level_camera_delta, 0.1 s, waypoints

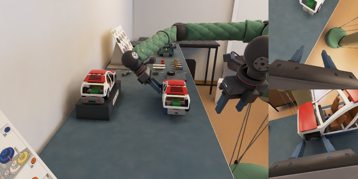R 129 428 1071, 71 70 -6, -9 0 -100, 55. L 292 311 620, -8 90 43, 98 0 20, 60. Camera 1336, 0 38 93, 100 -1 0

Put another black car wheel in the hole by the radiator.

R500500500499500501499 L500500500500499500500
